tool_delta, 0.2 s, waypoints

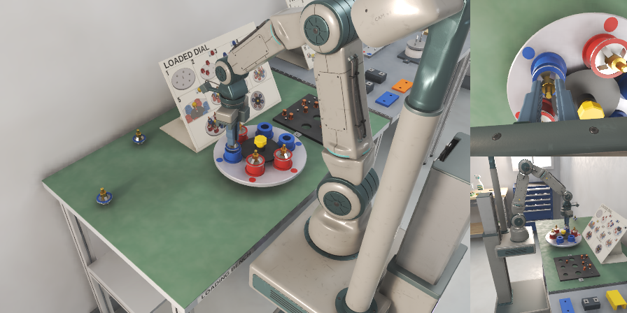R -4 764 985, 1 100 0, 44 0 90, 16. Base. Camera 885, 0 64 76, 100 0 0

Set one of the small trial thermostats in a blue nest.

R500500506500500500484 B500500500
